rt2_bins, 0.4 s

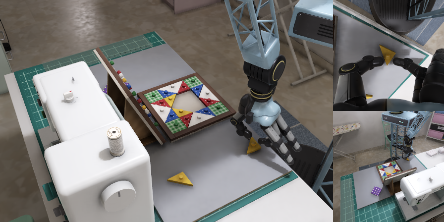R 180 277 50, -8 1 -100, -99 8 8, 21, tips 0 -23 158, 30 122 159, 0 21 161, -30 124 157. Camera 7 1019 863, 41 -60 -69, -84 -55 -2

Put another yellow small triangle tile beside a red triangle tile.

0 128 128 127 128 128 128 219 128 128 128 128 128 128 128 128 128 128 128 128
